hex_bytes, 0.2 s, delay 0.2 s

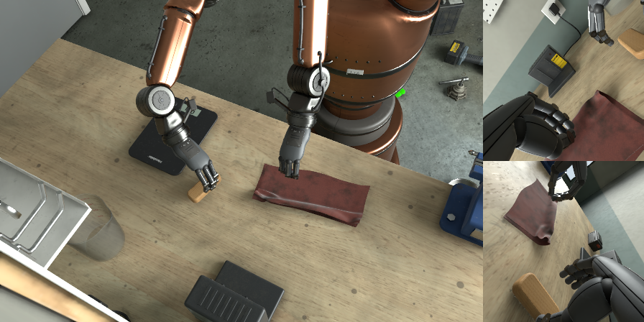R -202 928 528, -6 99 -12, 71 -4 -70, 58, tips 13 4 104, 18 74 105, 3 75 105, -11 75 102. L 4 917 528, -3 99 -10, 33 11 94, 0, tips 13 -37 101, 18 -47 103, 3 -49 103, -10 -53 102. Camera 999, -10 85 52, 99 12 0

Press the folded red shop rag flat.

80080080080080080046C8008008008008008008008008008008008008E67F292A800800800D58800800800800800800800800800800800800
